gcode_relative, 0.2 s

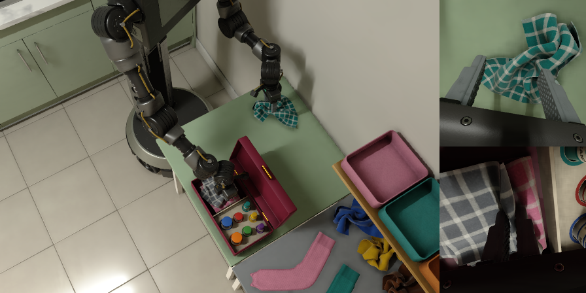R 608 -331 44, 13 -6 -99, 92 -38 14, 9. L 528 97 122, 20 -7 -98, -83 52 -21, 60. Base. Camera 857 -807 1753, -22 34 -91, 80 60 3

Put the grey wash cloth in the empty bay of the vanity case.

T1 G91 G1 X0.6 Y-0.3 Z-0.2 A0.0 B0.0 C0.0 S23.1
